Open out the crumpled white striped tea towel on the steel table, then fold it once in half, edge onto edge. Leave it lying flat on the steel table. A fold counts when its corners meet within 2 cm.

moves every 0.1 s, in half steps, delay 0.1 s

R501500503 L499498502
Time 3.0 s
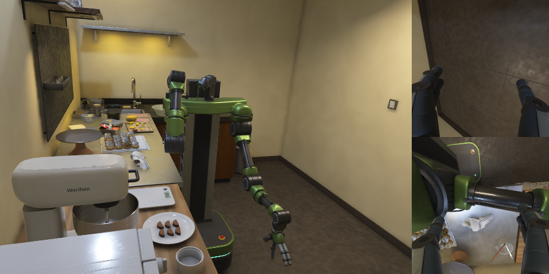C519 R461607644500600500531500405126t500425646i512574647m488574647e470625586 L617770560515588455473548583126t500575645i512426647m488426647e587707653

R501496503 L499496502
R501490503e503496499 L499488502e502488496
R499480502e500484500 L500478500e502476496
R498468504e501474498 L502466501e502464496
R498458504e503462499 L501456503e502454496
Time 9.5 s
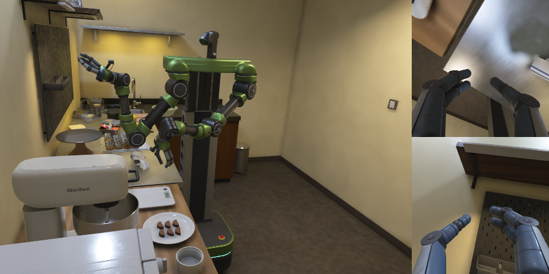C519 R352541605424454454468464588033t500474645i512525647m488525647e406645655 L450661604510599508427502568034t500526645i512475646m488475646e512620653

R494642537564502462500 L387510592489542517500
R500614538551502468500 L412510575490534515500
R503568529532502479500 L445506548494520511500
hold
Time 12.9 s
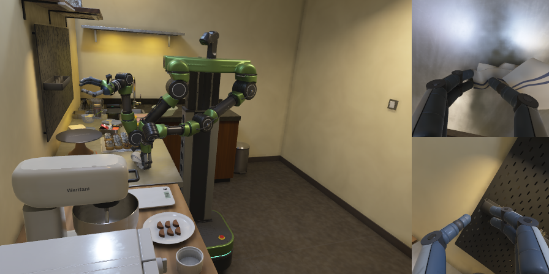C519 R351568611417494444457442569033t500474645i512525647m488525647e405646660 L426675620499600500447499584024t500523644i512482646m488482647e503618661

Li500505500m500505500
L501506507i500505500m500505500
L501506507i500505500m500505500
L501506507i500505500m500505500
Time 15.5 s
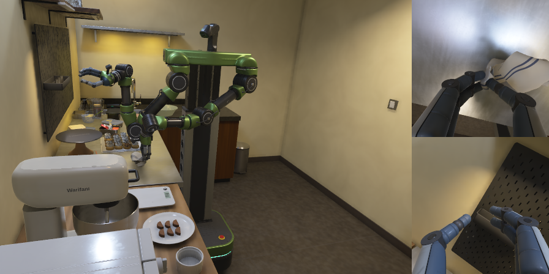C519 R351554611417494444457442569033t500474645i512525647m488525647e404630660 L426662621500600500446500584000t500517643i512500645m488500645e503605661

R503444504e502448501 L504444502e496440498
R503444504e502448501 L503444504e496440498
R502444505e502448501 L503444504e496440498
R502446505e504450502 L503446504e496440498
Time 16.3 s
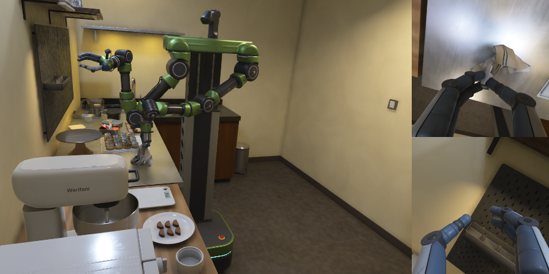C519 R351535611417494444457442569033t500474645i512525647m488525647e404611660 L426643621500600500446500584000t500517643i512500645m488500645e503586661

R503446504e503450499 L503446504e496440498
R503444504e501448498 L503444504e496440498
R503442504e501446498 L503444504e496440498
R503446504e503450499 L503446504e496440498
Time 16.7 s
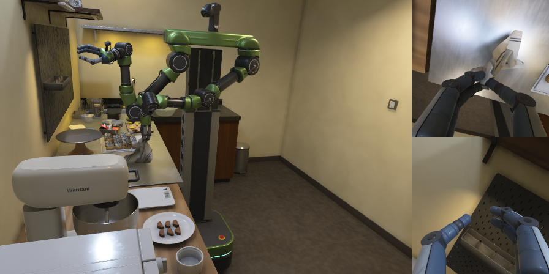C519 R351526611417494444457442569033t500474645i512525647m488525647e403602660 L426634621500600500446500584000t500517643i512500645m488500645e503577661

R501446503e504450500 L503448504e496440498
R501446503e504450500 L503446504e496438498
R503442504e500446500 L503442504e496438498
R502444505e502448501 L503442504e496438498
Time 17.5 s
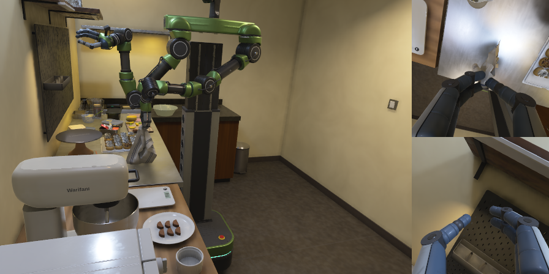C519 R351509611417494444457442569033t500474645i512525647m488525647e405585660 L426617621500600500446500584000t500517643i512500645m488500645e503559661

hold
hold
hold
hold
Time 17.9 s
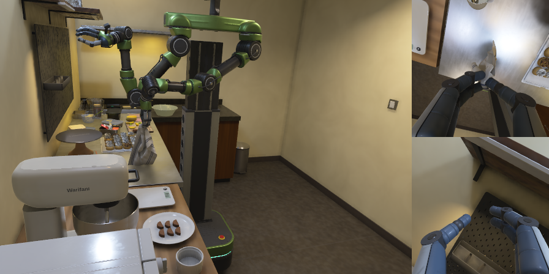C519 R351508611417494444457442569033t500474645i512525647m488525647e405585660 L426616621500600500446500584000t500517643i512500645m488500645e503558661

hold
hold
hold
hold
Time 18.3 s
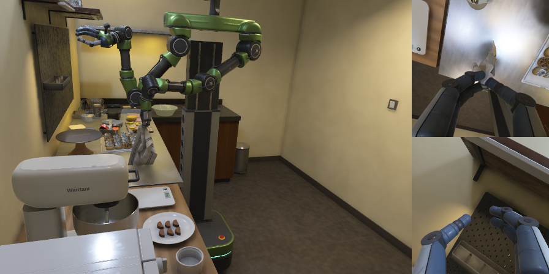C519 R351508611417494444457442569033t500474645i512525647m488525647e405585660 L426616621500600500446500584000t500517643i512500645m488500645e503558661

hold
hold
hold
hold
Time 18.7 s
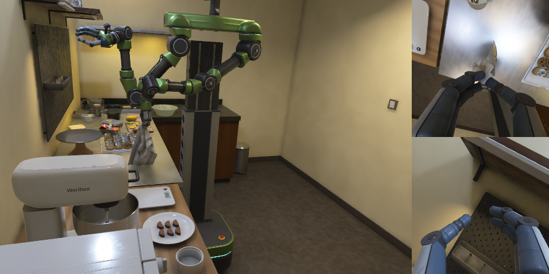C519 R351508611417494444457442569033t500474645i512525647m488525647e405585660 L426616621500600500446500584000t500517643i512500645m488500645e503558661

hold
hold
hold
hold
hold
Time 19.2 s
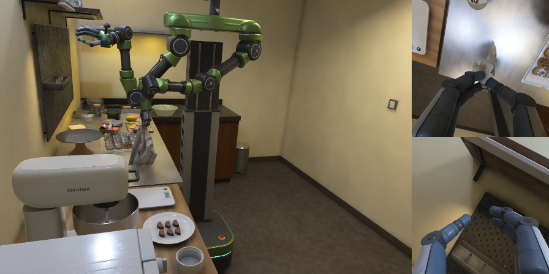C519 R351508611417494444457442569033t500474645i512525647m488525647e405585660 L426616621500600500446500584000t500517643i512500645m488500645e503558661

hold
hold
L496482503500488504500
L487466502499474511500
L477446501500462516500
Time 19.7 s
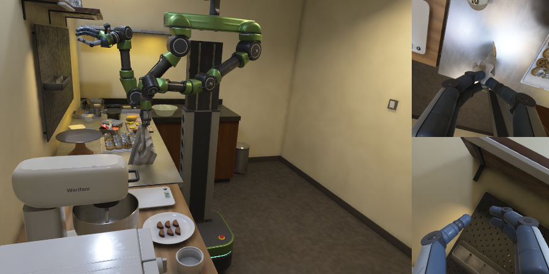C519 R351508611417494444457442569033t500474645i512525647m488525647e405585660 L425613621498600500442499581000t500517643i512500645m488500645e504560662

L470434500502456517500
L462428500504452518500
L455428499506450519500
L447436497506448519500i500512494
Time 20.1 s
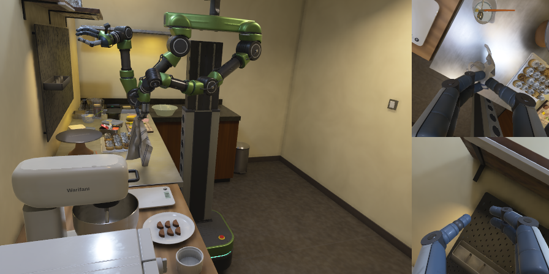C519 R351508611417494444457442569033t500474645i512525647m488525647e405585660 L418602620487599499422490562000t500517643i512500645m488500646e506564664

L441442496508446518500
L434450496509446516500
L432456495509446516500m500513494
L438464496509450516500
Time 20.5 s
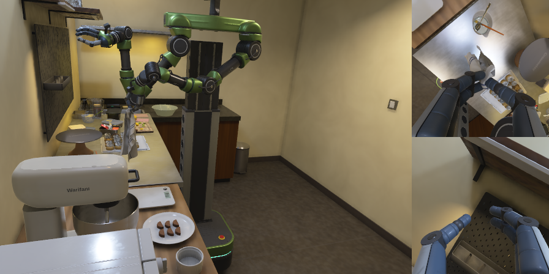C519 R351508611417494444457442569033t500474645i512525647m488525647e405585660 L407593619478598499408479533000t500517643i512500645m488500646e503562665

L451472499510456515500m500513493
L470482502506470510500t500486495i500513494
hold
Li500513493m500513493
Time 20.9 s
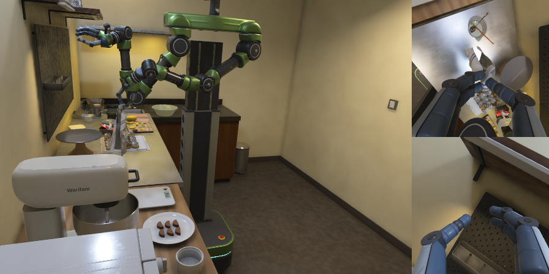C519 R351508611417494444457442569033t500474645i512525647m488525647e405585660 L400590618472596499405473513000t500516643i512500646m488501646e501561666

Li500514493
hold
hold
hold
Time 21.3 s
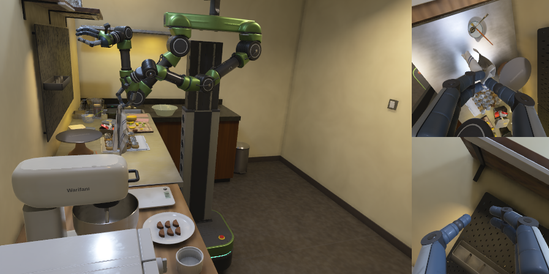C519 R351508611417494444457442569033t500474645i512525647m488525647e405585660 L400590618472596498405472513000t500516643i512500646m488501646e501561666

hold
hold
L504498505
hold
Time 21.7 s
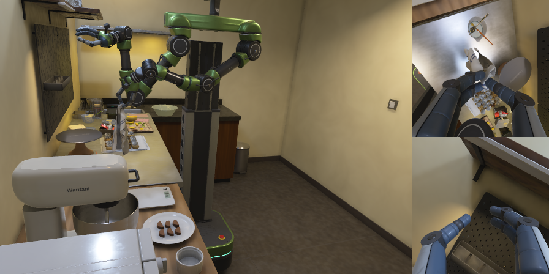C519 R351508611417494444457442569033t500474645i512525647m488525647e405585660 L400590618472596498405472513000t500516643i512500646m488501646e501561666

hold
hold
hold
hold
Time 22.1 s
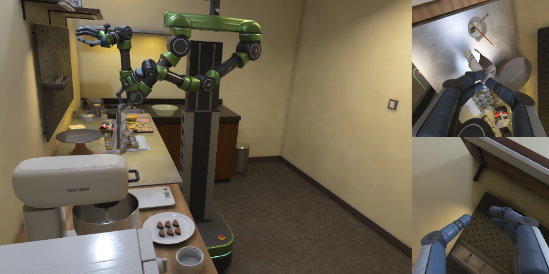C519 R351508611417494444457442569033t500474645i512525647m488525647e405585660 L400590618472596498405472513000t500516643i512500646m488501646e502561667

hold
hold
hold
hold
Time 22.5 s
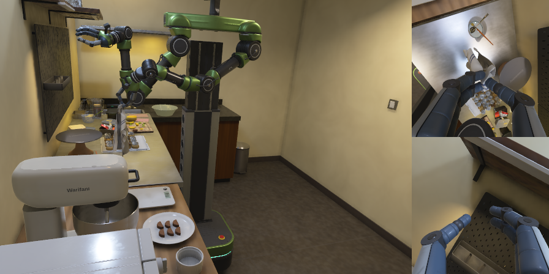C519 R351508611417494444457442569033t500474645i512525647m488525647e405585660 L400590618472596498405472513000t500516643i512500646m488501646e502561667

hold
hold
hold
hold
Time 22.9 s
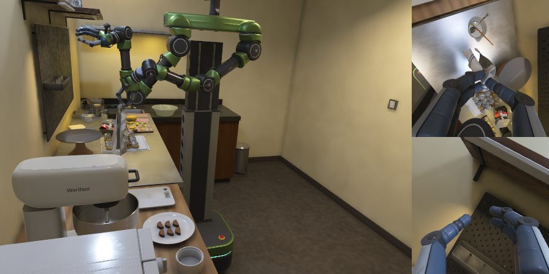C519 R351508611417494444457442569033t500474645i512525647m488525647e405585660 L400590618472596498405472513000t500516643i512500646m488501646e502561667

hold
hold
hold
hold
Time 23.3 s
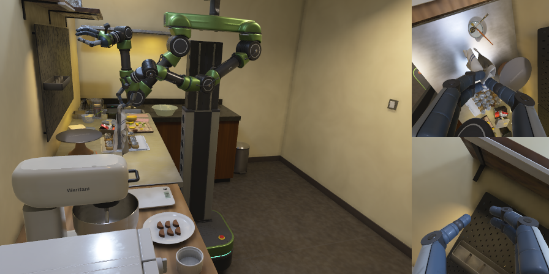C519 R351508611417494444457442569033t500474645i512525647m488525647e405585660 L400590618472596498405472513000t500516643i512500646m488501646e502561667

hold
hold
hold
hold
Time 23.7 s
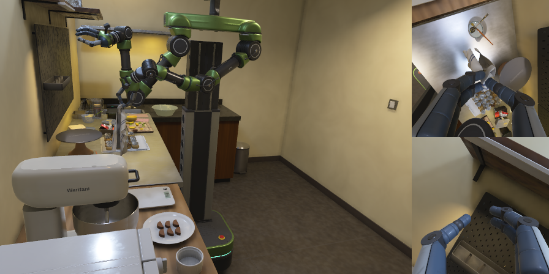C519 R351508611417494444457442569033t500474645i512525647m488525647e405585660 L400590618472596498405472513000t500516643i512500646m488501646e502561667

hold
hold
hold
L501522498496496503500
L503548490492492507500
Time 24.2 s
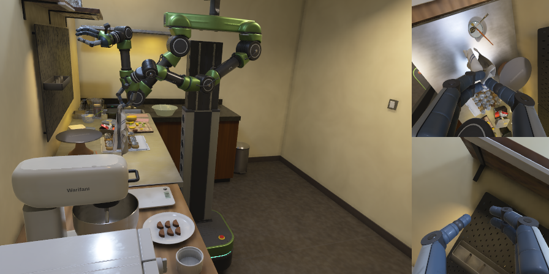C519 R351508611417494444457442569033t500474645i512525647m488525647e405585660 L400590618472596498405472512000t500516643i512500646m488501646e502562667

L505574469489488508500
R504502502 L509582446486486509500t500486495
R513528493501498489500 L512584427486486506500
R521562482502496476500 L515582422486488504500
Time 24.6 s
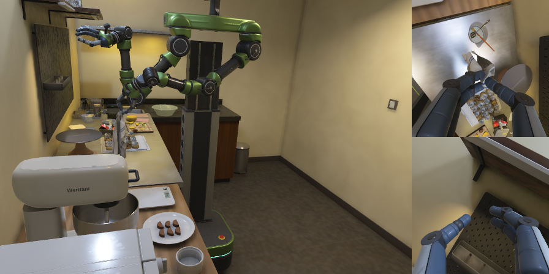C519 R351508611417494444457442569033t500474645i512525647m488525647e406585660 L401602612468594490405469508000t500515643i512500646m488501646e505565667

R536604471506494460500 L524586434490488502500
R546632465509494450500 L539590453493488501500m500514492
R556650464510494444500 L565584480497490496500
R561654467512496443500 L588568497500492491500
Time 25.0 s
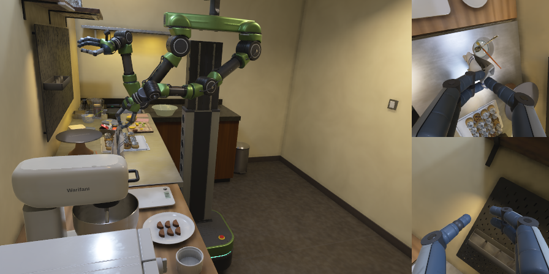C519 R357527605420515442443451566033t500474645i512525647m488525647e417593660 L405618600469593483405469503000t500515643i512500646m488501646e508567665

R563654470515498442500 L605552507502492488500
R566654474517498443500 L612546512506494485500i500515492
R568654475518498446500 L612546510508494484500
R570654476521498448500 L607552507511494483500
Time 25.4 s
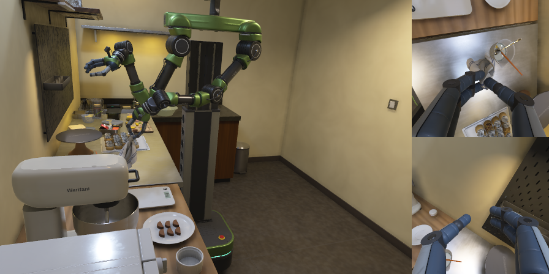C519 R368554600431546443428468562033t500474645i512525647m488525647e431600662 L422627601476596484403475498000t500515643i512500646m488501646e519580669

R572654480525498450500 L600562504512496482500
R573652482525498452500 L594572503511496483500
R576652489528498456500 L590580501511498483500
R579652492531496460500 L588582502510498485500
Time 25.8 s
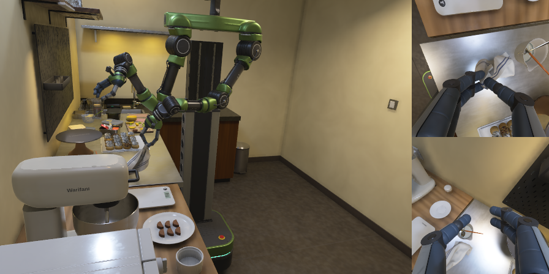C519 R380582596449571451420482557033t500474645i512525647m488525647e444604666 L440639601486598490401485495000t500515643i512500646m488501646e526585670

R582650496533494463500 L588582502509498487500
R581650498535490469500 L588584502508498489500
R580652500535486473500 L588584502507498490500
R578654503537482477500 L588582502506498492500
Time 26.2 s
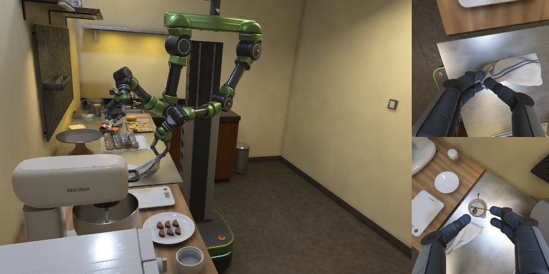C519 R394609595467588466415489551033t500474645i512525647m488525647e453605671 L455653601494600495400493493000t500515643i512500647m488501646e532588671

R576656507537474481500 L588582502505498491500
R569658507538468489500 L586580501504498493500
R557662508537458495500 L576572502504498493500
R542662507535450503500 L563558502
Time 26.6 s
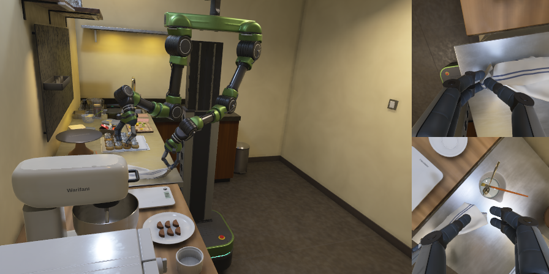C519 R408640595481597485406487532033t500474645i512525647m488525647e457606673 L472669600499600499400499491000t500515643i512500647m488501646e538591671

R521640502528448506500 L539536503
R503610499520454509500 L520516501501500498500
R496564498510470507500 L505502503
R496528500503484504500
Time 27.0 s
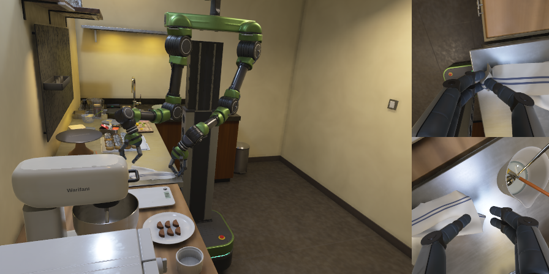C519 R410661596481598494402481505033t500474645i512525647m488525647e455605669 L476674600500600500400500491000t500515643i512500647m488501646e539591671

hold
R501498503 L503498504
hold
hold
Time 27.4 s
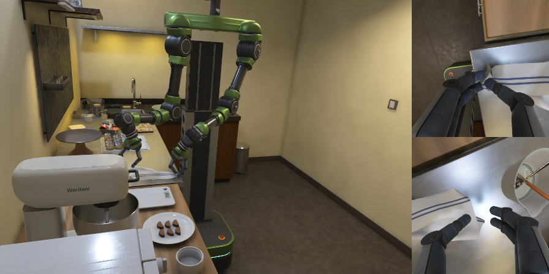C519 R410663595480598493402480500033t500474645i512525647m488525647e455605669 L476674601500600500400500491000t500515643i512500647m488501646e539592671

hold
L500498500
R500498500
L500498500
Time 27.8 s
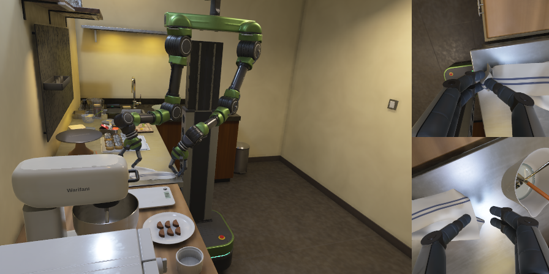C519 R410663595480598493402480500033t500474645i512525647m488525647e455605669 L476674600500600500400500491000t500515643i512500647m488501646e539591671

hold
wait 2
R494506515503502499500
R485516528505506498500
R475526546506508497500
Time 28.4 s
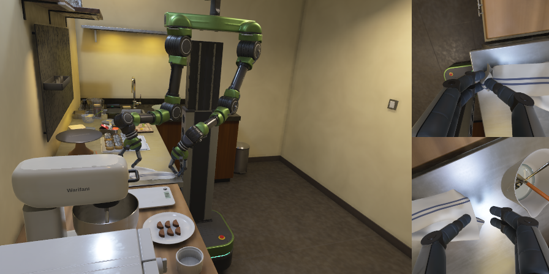C519 R409663596480598494402480501033t500474645i512525647m488525647e454605669 L476674600500600500400500491000t500515643i512500647m488501646e539591671

R469532554508510498500
R468536555508510498500
R472538548508508498500
R482536534
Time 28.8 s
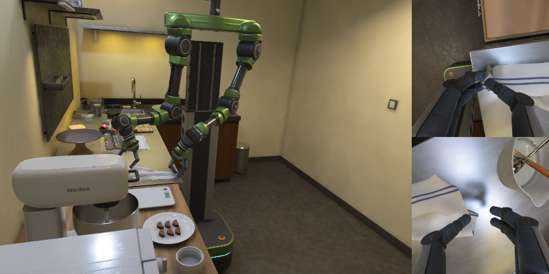C519 R404669605482598500402482505033t500474645i512525647m488525647e454605670 L476674600500600500400500491000t500515643i512500647m488501646e539591671

R491532518
R498526508500502500500
R501520503
R501512503
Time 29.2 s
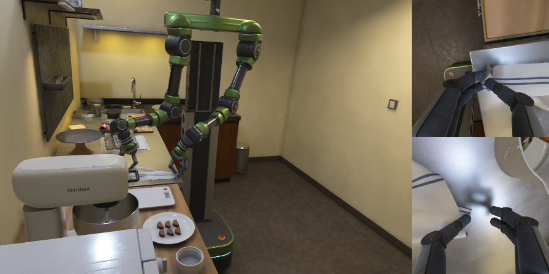C519 R402675607483599501402483507033t500475645i512525647m488525647e453605670 L476674600500600500400500491000t500515643i512500647m488501646e539591671

R501510503t500498501
Rt500497502
Rt500496502
hold
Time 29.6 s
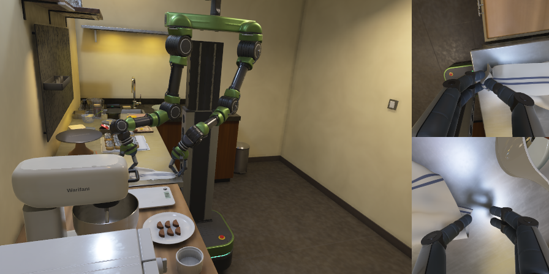C519 R402675607483599501402483507031t500477644i512525647m488525647e453605670 L476674600500600500400500491000t500515643i512500647m488501646e539591670

R501508503501500503500t500495502 Lt500488495i500514492m500513493
Rt500494503 L506500501t500490496i500512493m500511494
L511500501t500491497i500511494m500510495
Rt500493503 L518500500t500492498i500511495
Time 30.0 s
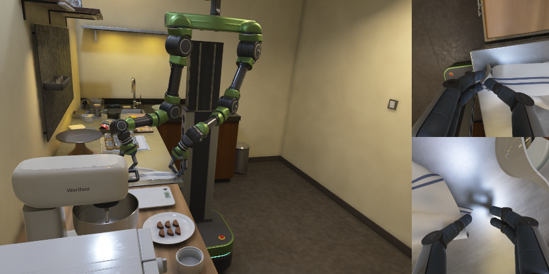C519 R402675607483599501402483507032t500476645i512525647m488525647e453605670 L477674600500600500400500491000t500515643i512500647m488501646e539591671

R501510503 L518498500t500493498i500510495m500509495
Rt500493502 L518498500
Rt500492502 L514498499t500493498m500508496
L514500499
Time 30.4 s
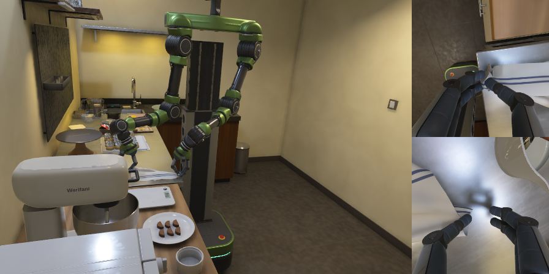C519 R402675607483599501402483507032t500476645i512525647m488525647e453605670 L480674600500600500400500491000t500515643i512500647m488501646e541592672

L513500500i500509496
Rt500491502 L511500501
Lt500493498
Rt500491502
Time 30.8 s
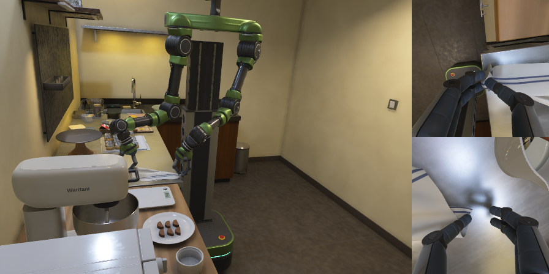C519 R402675607483599501402483507033t500475645i512525647m488525647e453605670 L482674600500600500400500491000t500516644i512500647m488501646e542593672

Rt500491502
Lm500507496
Rt500490502 Lt500494498i500508496
L504500500t500495499i500507497m500506497
L509500500t500496499
L512500499i500506497m500505497
L512498499t500496499
Rt500490502 L512498499i500505497
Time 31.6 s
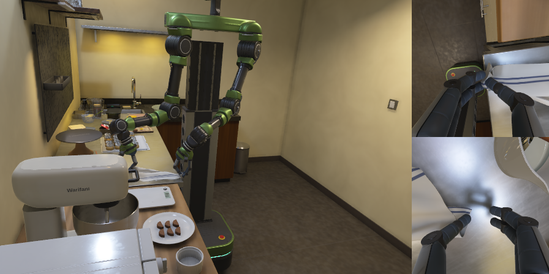C519 R402675607483599501402483507033t500474645i512525647m488525647e453605670 L483674600500600500400500491000t500516644i512501647m488501646e543593672

L512500499
L509500500t500497499m500504498
Rt500490503
hold
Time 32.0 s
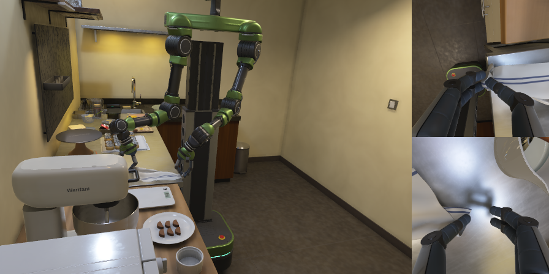C519 R402675607483599501402483507034t500474645i512525647m488525647e453605670 L485674599500600500400500491000t500517644i512501646m488501646e543594673

hold
L504484502501500507500t500496499m500505498
Rt500490502 L504468502501500514500
L506450501503500524500t500495499
L504442500503500529500
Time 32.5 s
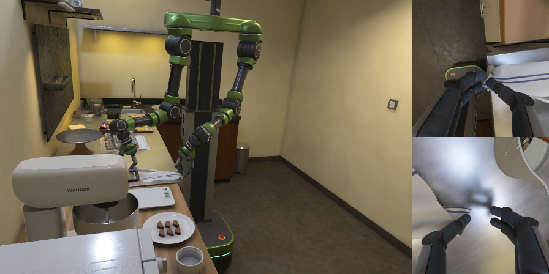C519 R402674607483599501402483507034t500474646i512525647m488525647e453605670 L485671599495600500401495491000t500517644i512501646m488501646e546595675

L502434501504500531500
L496430503505500532500
L492426502504500534500
L490426502504500534500
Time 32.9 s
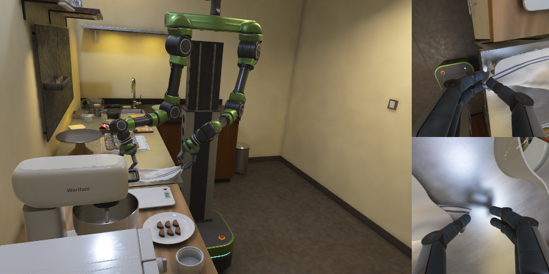C519 R402674607483599501402483507034t500474646i512525647m488525647e453605670 L484660600477597503403477491000t500517645i512501646m488501647e551598678

L486428501504500534500
L485432503504500531500
L482442504503500529500
L485452503503500524500
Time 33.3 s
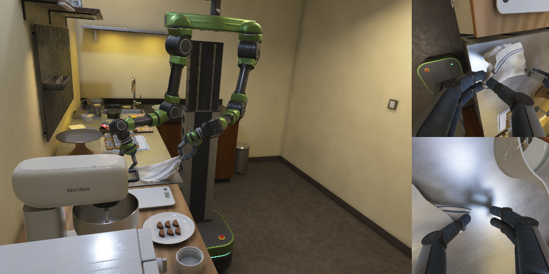C519 R402674607483599501402483507034t500474646i512525647m488525647e453605670 L481647600458591505409459490000t500517645i512501646m488501647e553599679

L488470501
L495484502501500507500
hold
hold
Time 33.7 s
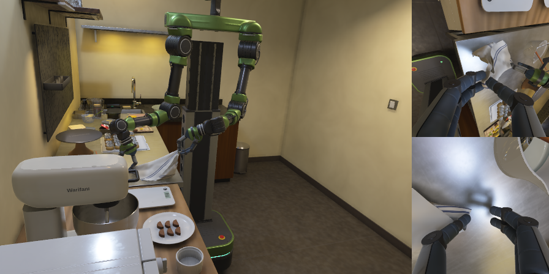C519 R402674607483599501402483507034t500474646i512525647m488525647e453605670 L479642600450587506413451489000t500517645i512501646m488501647e554599679

Rt500490501
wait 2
Rt500490502
hold
R504506505 L500502504
R507492504 L497508510494500499500
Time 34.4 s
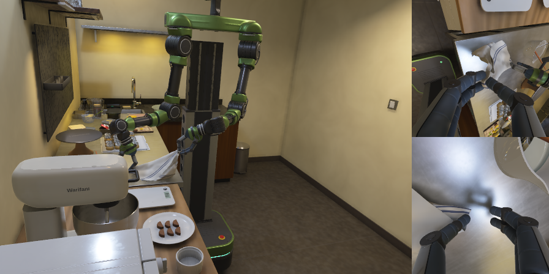C519 R402675607483599501402483507035t500473645i512525647m488525647e453605670 L479642600450587506413451489000t500517645i512501646m488501647e554599679

R513476500501498503500 L494518520488500498500
R520456497t500494502 L490526531482500495500
R536442492t500501501 L488534539479498493500
R560440485499496502500t500507499 L488536544474498493500
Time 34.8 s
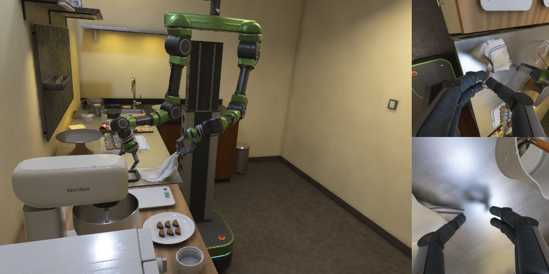C519 R405669606482598501402482506043t500465647i512525647m488525647e455606671 L478646604453588498412453493000t500517645i512501646m488501647e555601685

R588448475501496503500t500508498 L488538544472498492500
R607458466501496503500t500507498 L486538543472500492500
R616468462499496502500 L485538540474500493500
R617480463499496502500 L486536538476500494500
